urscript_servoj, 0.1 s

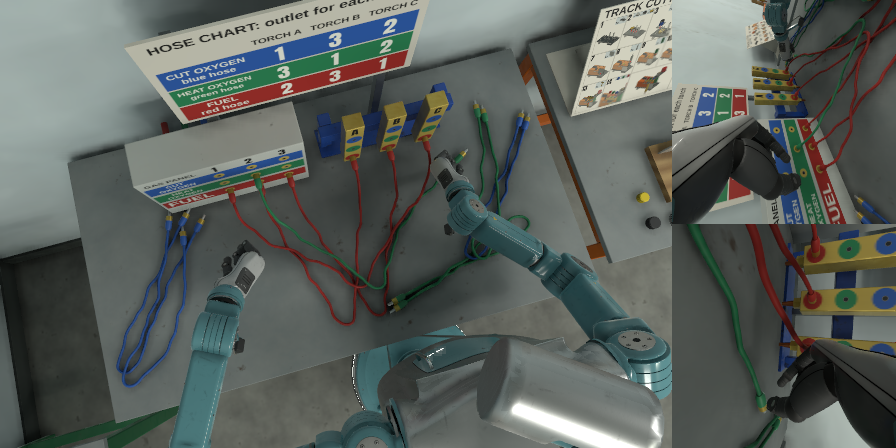R joints 34 15 -46 97 -18 -75 3, 567 -159 45, 38 -60 -71, 87 49 4, 10, tips 15 29 125, 15 64 126, 6 44 74. L joints 98 98 -87 126 86 -43 -45, 448 402 255, 57 30 -77, -47 88 0, 10, tips 15 -29 124, 15 -64 126, 7 -43 74. Torso joints 349. Base. Camera 268 243 1274, 18 -5 -98, -27 -96 0
servoj([0.5907, 0.2584, -0.7942, 1.6903, -0.3165, -1.3154, 0.0499]) # right
rq_move(229) # right
set_thumb([0.015, 0.029, 0.125]) # right
set_index([0.015, 0.064, 0.126]) # right
set_middle([0.006, 0.044, 0.074]) # right
servoj([1.7155, 1.7148, -1.5192, 2.1935, 1.4971, -0.7506, -0.7887]) # left
rq_move(229) # left
set_thumb([0.015, -0.029, 0.124]) # left
set_index([0.015, -0.064, 0.126]) # left
set_middle([0.007, -0.043, 0.074]) # left
set_torso([0.349])
set_base([0.000, 0.000, 0.0000])

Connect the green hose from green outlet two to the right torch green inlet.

servoj([0.5662, 0.2664, -0.8005, 1.6256, -0.3374, -1.2286, 0.0855]) # right
rq_move(228) # right
set_thumb([0.015, 0.030, 0.125]) # right
set_index([0.015, 0.065, 0.126]) # right
rq_move(228) # left
